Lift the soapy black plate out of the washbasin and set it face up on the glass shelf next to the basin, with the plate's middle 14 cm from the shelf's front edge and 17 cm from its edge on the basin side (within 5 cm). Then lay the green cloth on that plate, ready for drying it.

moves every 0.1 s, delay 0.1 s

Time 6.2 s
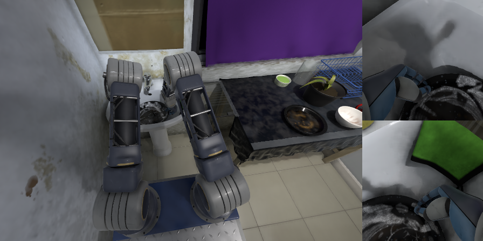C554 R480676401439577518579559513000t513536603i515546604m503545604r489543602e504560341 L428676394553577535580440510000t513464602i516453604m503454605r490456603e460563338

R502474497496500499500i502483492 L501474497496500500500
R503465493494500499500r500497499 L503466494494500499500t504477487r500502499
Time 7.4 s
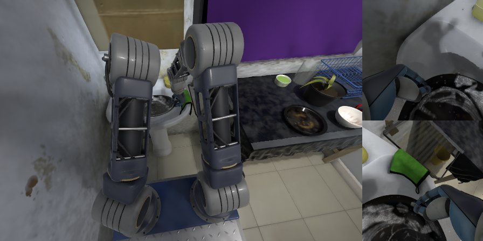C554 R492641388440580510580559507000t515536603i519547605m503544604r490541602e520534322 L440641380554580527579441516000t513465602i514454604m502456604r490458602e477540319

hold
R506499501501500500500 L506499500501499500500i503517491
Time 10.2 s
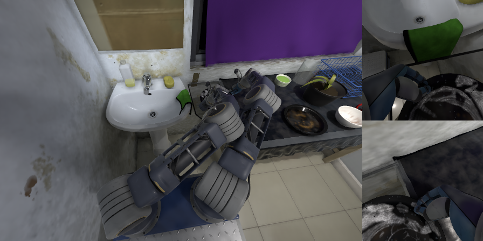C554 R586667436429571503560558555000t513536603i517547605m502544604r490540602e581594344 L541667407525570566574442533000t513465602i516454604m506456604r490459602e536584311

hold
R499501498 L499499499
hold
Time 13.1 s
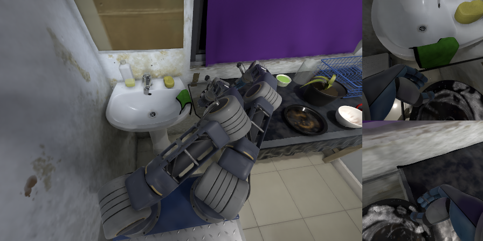C554 R589655437434575499558552563025t512521605i517559606m503558605r490559602e580591344 L538651403526570566574442533025t512479604i518442605m503442605r490442602e535573306

R485469492505487492500i500504500r500504500 L487458487t500506500i500495500m500495500r500494500
R475476489505487491500t500495500i500504500m500504500r500504500 L476469485
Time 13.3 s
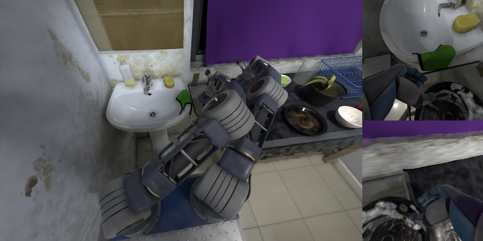C554 R587648436439579496554546570030t512518605i517561606m503561605r490561602e580584342 L536642401526570566574442533031t512482604i518439605m503439605r490438602e533566303

R466484488506486491500t500496500i500504500m500504500r500504500 L466480484t500504500i500496500m500496500r500496500
R459490487506485491500t500496500r500503500 L458488484
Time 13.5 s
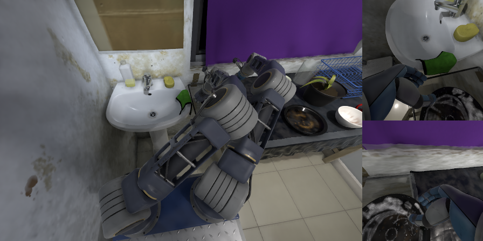C554 R581644433445583493550539577035t512516605i517563606m503563605r490564602e579575339 L530636397526570566574442534036t512485604i518436605m503436605r490435602e530559300

R455493487505486491500t500496500i500504500m500504500r500504500e488470490 L454493484t500504500i500497500m500496500r500497500
R454495487505486491500 L452495484
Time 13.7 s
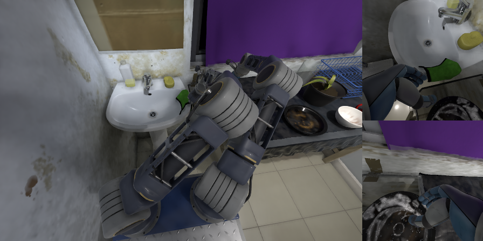C554 R572642431452587491543532584039t512513605i517565606m503566605r490566602e577566336 L521634394526570566574442533040t512487604i518434605m503434605r490434602e527552297

R454495486506486491500t501496500i500504500m500503500r500504500 L453495483t501504500i500497500m500497500r500497500
R453495486506486491500 L453496483
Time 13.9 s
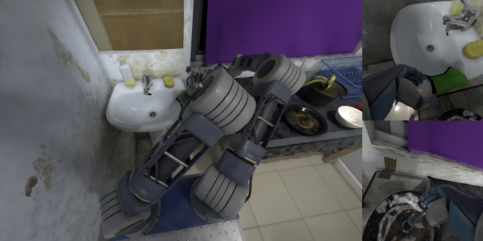C554 R562642428459591490536526590043t512512605i517567606m503568605r490568602e574560335 L510633390526570566574442533044t512489604i518433605m503432605r490432602e523547296

R453495486505486492500t500497500i500503500m500503500r500503500 L453496484t500503500i500496500m500497500r500497500
R454495486505486491500 L453496484
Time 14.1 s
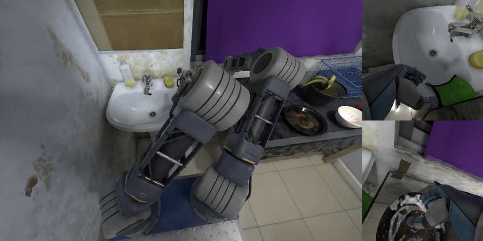C554 R552641425467594490527520594047t513510605i517569606m503569605r490570602e569554333 L500633387526570566574442533047t513490604i518432605m503431605r490431602e518542295

R454495486505486491500t500497500i500503500m500503500r500503500 L454496484t500503500i500496500m500497500r500497500
R454495485505486491500 L454495484i500498500
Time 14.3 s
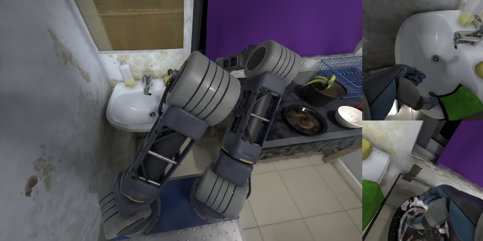C554 R542640422475596491518514597049t513508605i517571606m503571605r490571602e562549332 L490632383526570566574442533050t512492604i518429605m503429605r490429602e512538295

R455496485506486491500t500497500i500503500m500503500r500503500 L453494485t500503500i500497500m500497500r500497500
R456498486506486492500 L454494484
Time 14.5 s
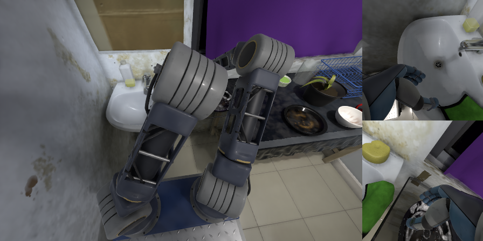C554 R532640419482598492508509599053t513507605i517572606m503572605r490573602e555545331 L480631380526570566574442533053t513493604i518428605m503428605r490428602e506534294

R459502488505486492500t500498500i500502500m500502500r500502500 L455494483t500502500m500498500r500498500
R466510490504488492500t500498500 L458495483
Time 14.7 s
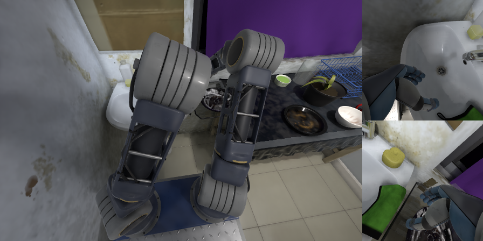C554 R523640416489599495498504600055t512506605i517574606m503573605r490574602e547542330 L469630376526570566574442533056t512495604i518426605m503427605r490426602e500530294

R475518493504490493500 L463495485
R484520496503492495500 L471496488
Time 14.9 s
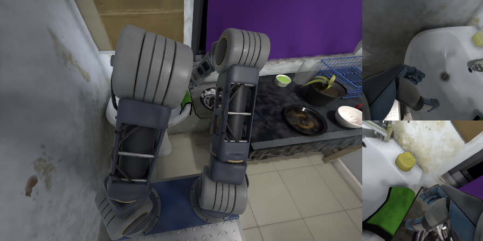C554 R516643414495600498489502599057t513505605i517574606m503574605r490575602e539541331 L460629373526570566574442533057t512495604i518426605m503426605r490426602e493528293

R491518497502494496500 L479497491
R496510498 L489498495
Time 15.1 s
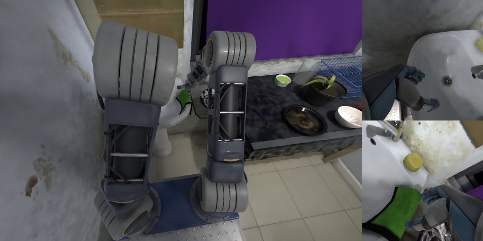C554 R513648414499600499483500599057t513504605i517574606m503574605r490575602e532542332 L455628371526570566574442533057t512495604i518426605m503426605r490426602e489526293

R499502499 L496499498
hold
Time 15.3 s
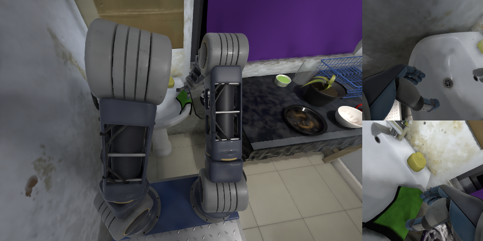C554 R513649413500600500482500598057t513504605i517574606m503574605r490575602e529543333 L453628370526570566574442533057t512495604i518426605m503426605r490426602e487525292

hold
hold
hold
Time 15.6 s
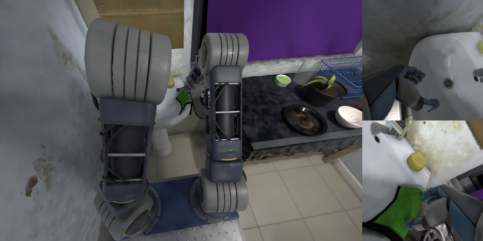C554 R513649413500600500482500598057t513504605i517574606m503574605r490575602e529543333 L453628370526571566574442534057t512495604i518426605m503426605r490426602e487525292

L501499499
R501500500
L501499499
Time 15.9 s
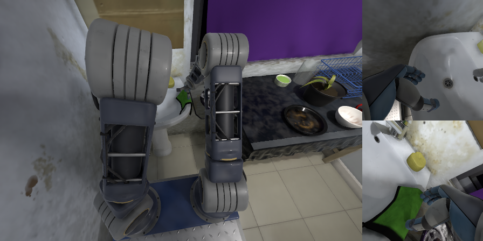C554 R513649413500600500482500598057t513504605i517574606m503574605r490575602e529543333 L453628370526570566574442534057t512495604i518426605m503426605r490426602e487525292

hold
hold
hold
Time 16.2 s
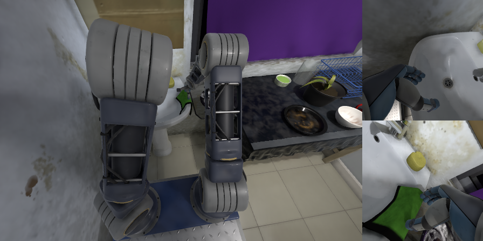C554 R513650414500600500482500598057t513504605i517574606m503574605r490575602e529543334 L453628370526571566574442534057t512495604i518426605m503426605r490426602e487525292

R500503499
R500510499
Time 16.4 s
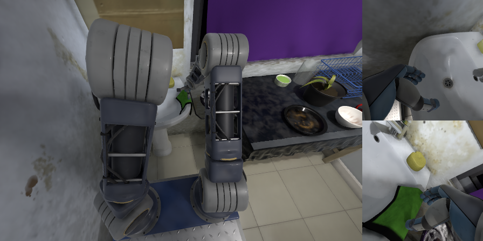C554 R513650414500600500482500598057t513504605i517574606m503574605r490575602e529543334 L453628370525571566574442534057t512495604i518426605m503426605r490426602e487525292

R500512499
R500507499
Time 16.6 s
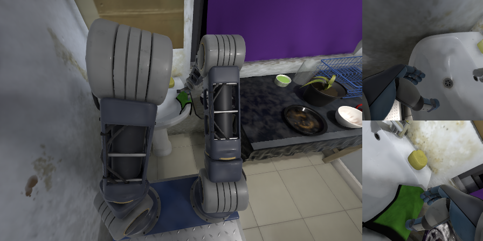C554 R513653414500600500482500598058t512504605i517574606m503574605r490575602e528545335 L453628370525571566574442534057t512495604i518426605m503426605r490426602e487525292

R500504498500500500500t500504500i500497500m500495500r500495500
hold
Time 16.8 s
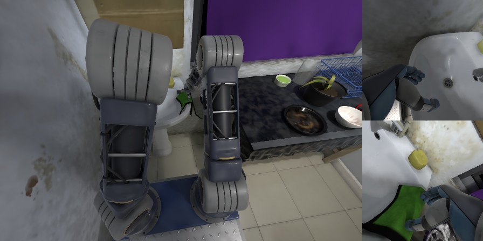C554 R511657415500600501483499598058t512503605i517574606m503573605r490575602e525549337 L450632372526570566574442533057t512495604i518426605m503426605r490426602e484529294

R500503498t500511500i500490500m500489500r500488500
R500502498t500511500i501490500m500495500r500495500
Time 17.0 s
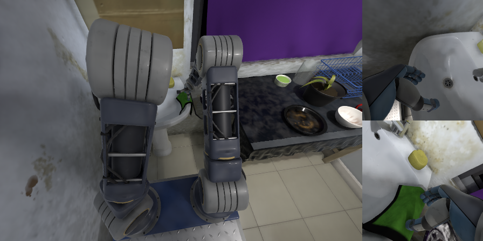C554 R511657416500600501483499598055t512504605i517573606m503571605r490570602e524549337 L450632372526570566574442533057t512495604i518426605m503426605r490426602e484529294

Rt500511500i501490500m500488500r500488500
Rt501511500i500488500m500489500r500495500
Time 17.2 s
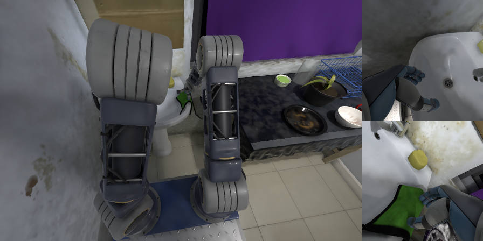C554 R511657415500600501483499598042t512511605i517566606m503566605r490565602e524549337 L450632372526571566574442533057t512495604i518426605m503426605r490426602e484529294

R501502498t501510500i500487500m500488500r500488500
Rt501511500i500487500m500489500r500490500
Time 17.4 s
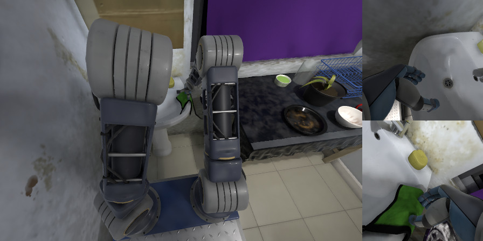C554 R511657415500600501483499598031t512515605i517560606m503558605r490560602e525549337 L450632372526571566574442533057t512495604i518426605m503426605r490426602e484529294

Rt500512499i500492499m500495500r500495500
R500502498t500507500i500497499m500499500r500493500
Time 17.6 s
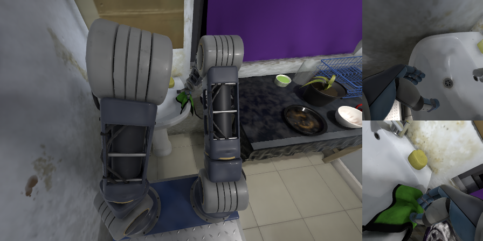C554 R511657415500600501483499598020t513520605i518553606m503552605r490553602e525549337 L450632372526571566574442533057t512495604i518426605m503426605r490426602e484529294

Rt501514496i500490497m500496498r500493500
Rt503525490i499483494m501491497r500492500
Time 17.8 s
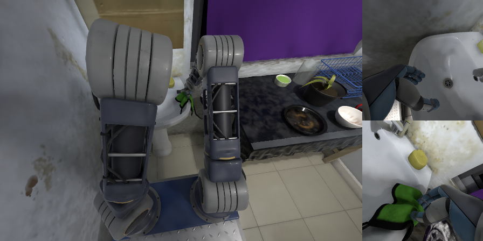C554 R511657415500600500483500598016t512523605i518552605m503552605r490550602e525549337 L450632372526571566574442533057t512495604i518426605m503426605r490426602e484529294

Rt504532484i499479491m501489495
R500498499m501490496
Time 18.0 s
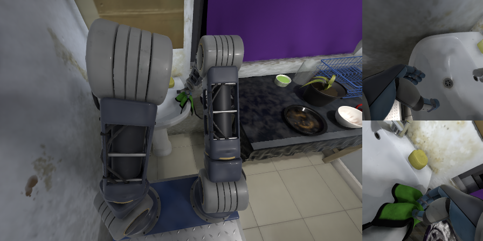C554 R511657415500600500483500598009t513527604i517548605m504550605r490545602e525549337 L450632372526571566574442533057t512495604i518426605m503426605r490426602e484529294

R501489499m500490496r500498500
R503477499t504529485i500480491
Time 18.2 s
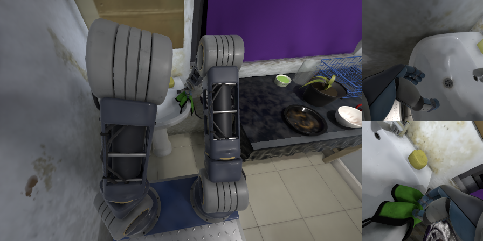C554 R511656415500600500483500598008t512528604i516548605m504549604r490544602e525549336 L450632372526571566574442533057t512495604i518426605m503426605r490426602e484529294

R506464499t504529485m500489496r500498500
R510458500t504530485i500479491r500498500
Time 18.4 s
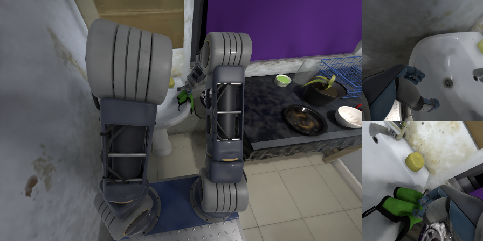C554 R514646414500600500482500598008t512528604i516548605m503549605r490543602e530543333 L453628370526571566574442534057t512495604i518426605m503426605r490426602e487525292

R516458502i500479491m501489496r500498500
R519464502t504531484i499478490m501489495r500498500
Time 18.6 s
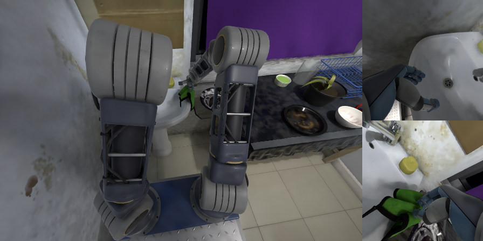C554 R516637414500600500482500598007t512528604i517548605m503548605r490542602e537539329 L453628370526570566574442534057t512495604i518426605m503426605r490426602e487525292

R517474502t504532484m501488495r500498500
R511483501i499478490
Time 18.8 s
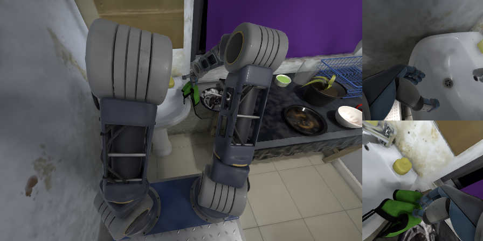C554 R521630415500600500482500598007t513528604i518547606m504548605r490541602e543537325 L453628370526570566574442534057t512495604i518426605m503426605r490426602e487525292

R505492500t504533484
Rr500499500
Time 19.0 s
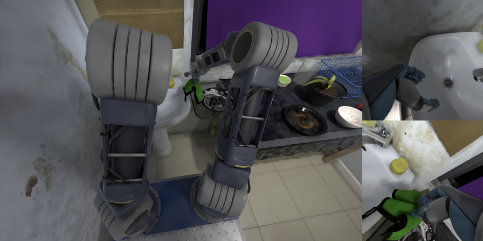C554 R523627415500600500482500598007t513527604i518546606m504547606r490540602e547536324 L453628370526571566574442534057t512495604i518426605m503426605r490426602e487525292

Rt504534483i498478489m500488494r500498500
Rt504534483i498477489
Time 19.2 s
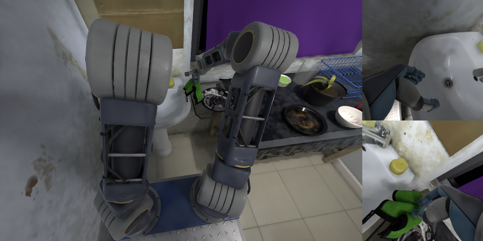C554 R523627415500600500482500598007t513527604i518546606m504547606r490539603e547536324 L453628370526571566574442534057t512495604i518426605m503426605r490426602e487525292

hold
Rm501488494
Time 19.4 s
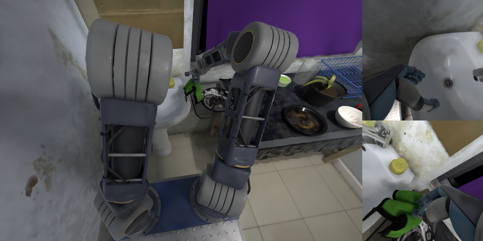C554 R523627415500600500482500598006t513527604i518546606m503546606r490538603e547536324 L453628370526571566574442534057t512495604i518426605m503426605r490426602e487525292

Rt504535482i498477489m501488494
R499499499
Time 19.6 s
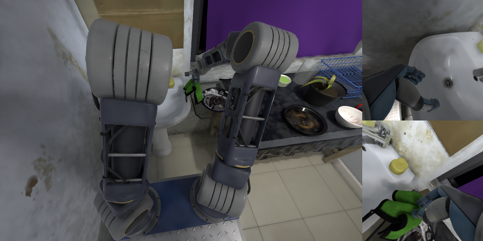C554 R523627415500600500482500598006t513527605i518546606m503546606r490538602e547536324 L453628370526571566574442534057t512495604i518426605m503426605r490426602e487525292

hold
Ri498477489
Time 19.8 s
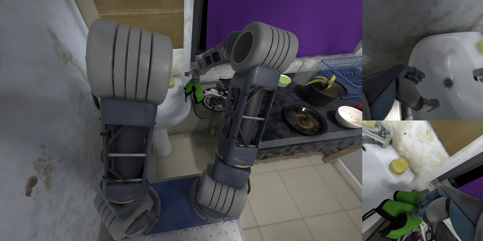C554 R523627415500600500482500598006t513527604i517545606m501545605r490538602e547536324 L453628370525571566574442534057t512495604i518426605m503426605r490426602e487525292

Rt505536482
hold
